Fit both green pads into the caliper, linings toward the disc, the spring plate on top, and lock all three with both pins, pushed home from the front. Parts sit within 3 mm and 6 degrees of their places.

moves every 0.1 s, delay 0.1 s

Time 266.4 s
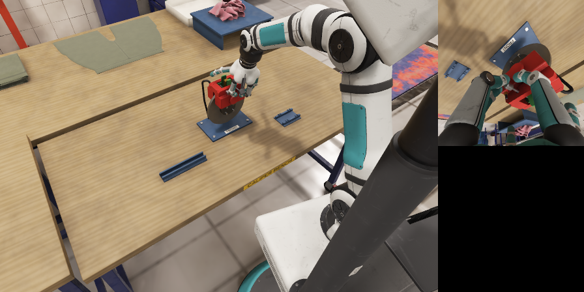C548 R518670474486595527457470585151t500483646i521492648m569594630r431595630l473493651e564567373

Rt500512495i510497502l490497501
Rt500511497i509497501l490497501
Rt500510498i509497501l490497501
Rt500508499i509497500l490497500
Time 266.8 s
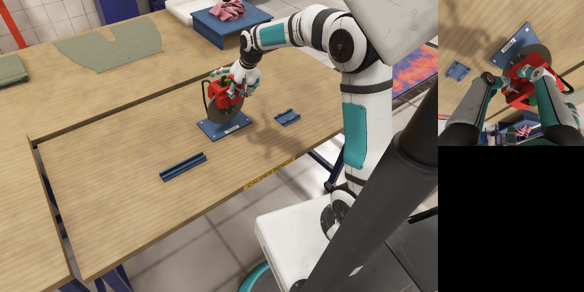C548 R518670474486595527457470585150t500485646i532489651m569594630r431595630l462489652e565567373

Rt500506498i509497500l491497500
Rt500505497i510497500l491497499
R501498502t500504495i510497500l492497499
R501498501500498501500t500501495i510497500
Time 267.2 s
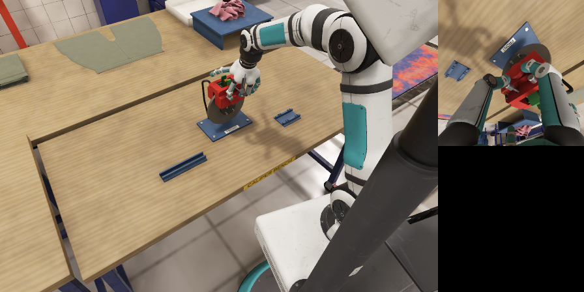C548 R518670474486595527457470585150t500484648i543485651m569594630r431595630l451486652e565567373

R502498500t500500495i510497499l497499500
R503498499500498500500t500501495i510497499
R503498498501497500500t500503498i509497498
R503498498500497500500t500503502i510497498
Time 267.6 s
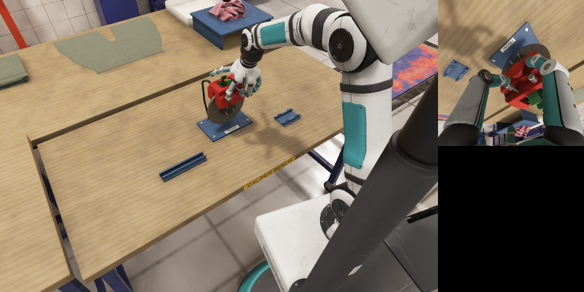C548 R518669474485595526455470584151t500483643i555481650m569594630r431595630l445484652e565567373

R503499498500497500500t500500504
R503499498500497500500
R503499498
R503499498500498501500l499499498
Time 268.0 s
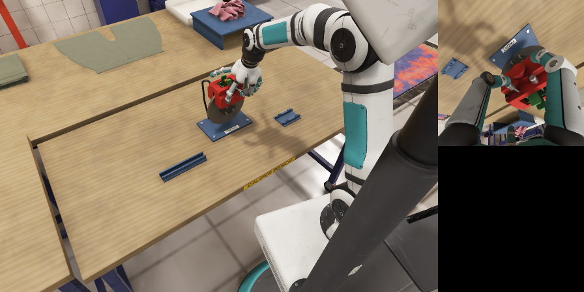C548 R519669474484595526451470582150t500485646i564479648m569594630r431595630l445484652e565567372

R503499498500497500500i501500499l495497498
R504499498l495497497
R503499498500498500500i501500499
Ri501500499l499499498
